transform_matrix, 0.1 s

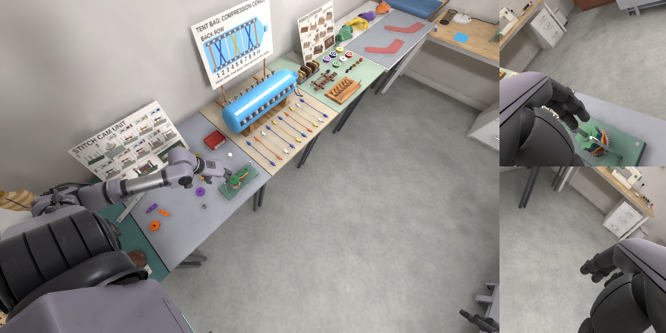R 455 -424 329, 0 0 -100, 100 0 0, 96, tips 15 -12 123, 26 105 124, 5 106 125, -16 106 122, -40 102 103. L 341 376 161, 0 0 -100, -84 55 0, 57, tips 15 -11 124, 24 -82 126, 5 -83 125, -11 -40 66, -27 -38 59. Base. Head 45 62. Camera 205 46 916, 33 33 -88, 71 -71 0
right matrix: 0.000 1.000 -0.001 0.455 1.000 0.000 0.001 -0.424 0.001 -0.001 -1.000 0.329; gripper: 0.096; thumb: 0.015 -0.012 0.123; index: 0.026 0.105 0.124; middle: 0.005 0.106 0.125; ring: -0.016 0.106 0.122; little: -0.040 0.102 0.103
left matrix: -0.546 -0.838 -0.002 0.341 -0.838 0.546 0.000 0.376 0.001 0.002 -1.000 0.161; gripper: 0.057; thumb: 0.015 -0.011 0.124; index: 0.024 -0.082 0.126; middle: 0.005 -0.083 0.125; ring: -0.011 -0.040 0.066; little: -0.027 -0.038 0.059
base: 0.000 0.000 0.000
head: 0.786 1.083

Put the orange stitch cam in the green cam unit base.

right matrix: 0.000 1.000 0.000 0.455 1.000 0.000 0.000 -0.425 0.000 0.000 -1.000 0.329
left matrix: -0.677 -0.736 -0.005 0.328 -0.736 0.677 -0.002 0.380 0.005 0.003 -1.000 0.160; thumb: 0.015 -0.010 0.124; index: 0.023 -0.082 0.126
head: 0.788 1.080
